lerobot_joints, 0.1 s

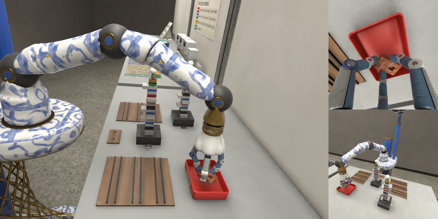R joints 12 62 -12 54 10 63 28, 658 -191 50, 2 -4 -100, 65 -76 4, 31, tips 0 -21 145, 22 12 147, -22 12 147. Torso joints 581. Base. Camera 441 -706 513, 12 89 -43, 99 -8 10
{"j1.pos": 11.7, "j2.pos": 62.1, "j3.pos": -12.0, "j4.pos": 54.2, "j5.pos": 10.1, "j6.pos": 63.0, "j7.pos": 27.9, "grip.pos": 22, "thumb_x.pos": 0.0, "thumb_y.pos": -20.5, "thumb_z.pos": 145.1, "index_x.pos": 22.2, "index_y.pos": 11.8, "index_z.pos": 146.6, "middle_x.pos": -22.4, "middle_y.pos": 12.0, "middle_z.pos": 146.6, "t1.pos": 580.8, "forward.pos": 0.0, "left.pos": 0.0, "turn_left.pos": 0.0}

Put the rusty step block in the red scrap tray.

{"j1.pos": 11.4, "j2.pos": 63.5, "j3.pos": -12.0, "j4.pos": 55.3, "j5.pos": 10.1, "j6.pos": 59.9, "j7.pos": 28.2, "grip.pos": 11, "thumb_x.pos": 0.0, "thumb_y.pos": -18.2, "thumb_z.pos": 144.1, "index_x.pos": 6.2, "index_y.pos": 9.8, "index_z.pos": 140.6, "middle_x.pos": -6.4, "middle_y.pos": 8.9, "middle_z.pos": 140.6, "t1.pos": 580.9, "forward.pos": 0.2, "left.pos": 0.0, "turn_left.pos": 0.0}
